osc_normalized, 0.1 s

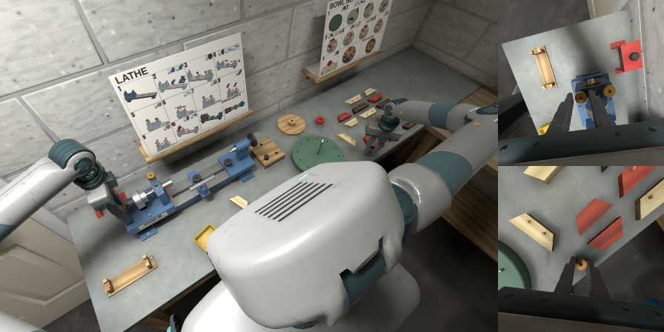R 329 -786 19, 0 1 -100, -77 -64 -1, 23. L 559 208 197, -1 0 -100, 100 -9 -1, 35. Base. Camera 49 83 926, 47 -34 -82, -57 -82 1

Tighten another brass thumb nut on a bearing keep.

[0.000, 0.000, 0.000, 0.000, 0.000, 0.000, 0.99, 0.000, 0.000, 0.006, 0.000, 0.000, -0.007, 1.00, 0.000, 0.000, 0.000]
